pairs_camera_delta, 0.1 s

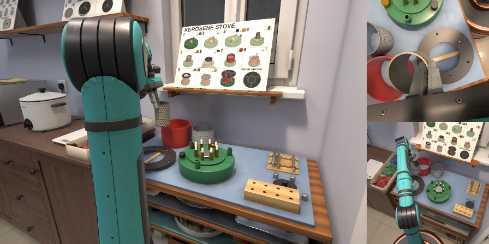R -114 -70 882, 30 95 9, -60 26 -76, 4. Camera 449, -3 -95 -31

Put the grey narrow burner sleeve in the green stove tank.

position x=+48 y=+10 z=-45 rotation rx=+0.1 ry=+5.7 rz=+1.8 grip=-4
